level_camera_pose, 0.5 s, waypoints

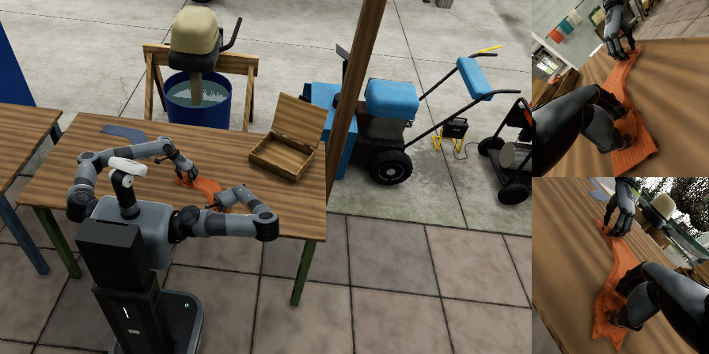R -115 1502 1207, 0 100 3, -26 -3 97, 38, tips 17 20 124, 26 74 125, 6 74 125, -15 75 121. L -302 1503 1396, 3 100 -1, -96 3 29, 38, tips 17 -20 124, 26 -74 125, 6 -74 125, -15 -75 121. Base. Camera 1524, 5 72 69, 100 -7 0
R471875552500600503474497597038t500500500i500500500m500500500r500500500 L424876599503600499404503529038t500500500i500500500m500500500r500500500 B500500500

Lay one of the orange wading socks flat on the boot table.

R472876551500600502474498597060t500488500i501511500m500511500r499511500 L423876599503600499404503529061t500511500i501489500m500488500r499490500
